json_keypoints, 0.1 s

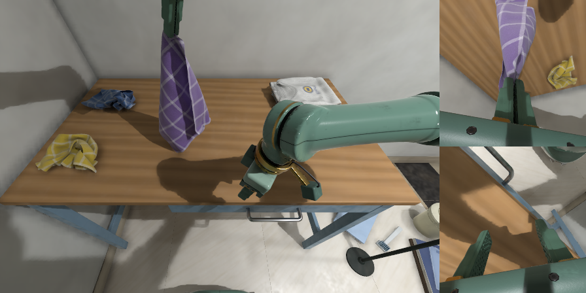R 386 -74 898, 11 17 -98, -84 54 0, 60. L 585 95 1163, 26 28 -93, -74 67 0, 2. Base. Head 0 50. Camera 179 0 1283, 64 0 -77, 0 -100 0
{"right": {"points": [372.4, -94.1, 1015.1, 419.9, -95.1, 897.8, 352.1, -52.0, 897.5]}, "left": {"points": [554.4, 61.4, 1274.2, 577.0, 102.4, 1163.1, 593.3, 87.6, 1163.2]}, "base": [0.0, 0.0, 0.000], "head": [-0.001, 0.874]}

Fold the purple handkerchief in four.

{"right": {"points": [372.0, -94.0, 1015.3, 419.5, -95.0, 898.0, 351.8, -51.9, 897.7]}, "left": {"points": [561.8, 57.1, 1273.6, 582.3, 98.9, 1162.6, 598.0, 86.5, 1162.6]}, "base": [-0.3, 0.1, 0.000]}
